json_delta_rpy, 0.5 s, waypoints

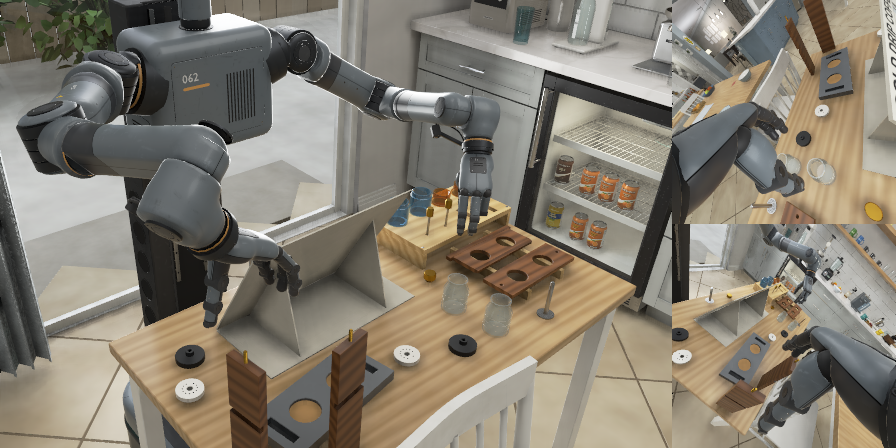R 638 -297 383, 0 0 -100, -14 99 0, 96, tips 17 -13 122, 29 106 123, 6 107 125, -18 107 121. L 526 335 232, 0 0 -100, -70 71 0, 70, tips 17 -3 123, 28 -90 125, 6 -90 124, -13 -40 67. Base. Camera 1259 -703 937, -64 58 -51, 66 75 3

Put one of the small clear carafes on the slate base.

{"right": {"position": {"x": 0.3, "y": -0.1, "z": -0.1}, "thumb": {"thumb_x": -0.1, "thumb_y": 0.1, "thumb_z": 0.0}, "index": {"index_x": 0.0, "index_y": -0.1, "index_z": 0.0}, "middle": {"middle_x": 0.0, "middle_y": -0.1, "middle_z": 0.0}, "ring": {"ring_x": 0.0, "ring_y": -0.2, "ring_z": 0.1}}, "left": {"position": {"x": 11.4, "y": -1.5, "z": -99.8}, "rotation": {"roll": 0.2, "pitch": -0.3, "yaw": -8.0}, "thumb": {"thumb_x": 0.0, "thumb_y": 1.1, "thumb_z": 0.0}, "index": {"index_x": -0.1, "index_y": -1.1, "index_z": 0.0}, "middle": {"middle_x": 0.0, "middle_y": -1.5, "middle_z": 0.0}, "ring": {"ring_x": 0.0, "ring_y": 0.0, "ring_z": 0.1}}}
